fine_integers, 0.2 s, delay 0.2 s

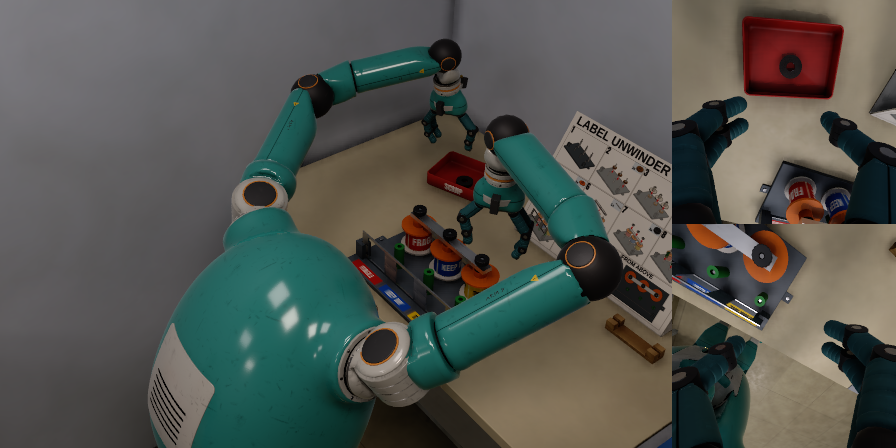R 413 -61 1086, 0 1 -100, 63 -78 -1, 75, tips 0 -47 145, 12 45 147, -12 45 147. L 637 355 1004, 17 2 -99, 39 -92 5, 70, tips 0 44 146, 12 -43 146, -12 -43 147. Base. Camera -437 -959 2104, 39 68 -63, 86 -51 -2
41310,-6132,108632,-29525,-10435,-120,7471,0,-4663,14520,1151,4537,14655,-1152,4499,14657,63713,35527,100422,30550,6190,2666,7018,0,4448,14551,1151,-4275,14648,-1151,-4285,14663,0,0,0

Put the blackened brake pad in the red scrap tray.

41316,-6120,108623,-29525,-10436,-121,7516,0,-4687,14501,1152,4575,14655,-1151,4581,14671,59083,35103,104116,30896,6096,129,7442,0,4661,14514,1151,-4519,14612,-1152,-4505,14642,14,-1,1
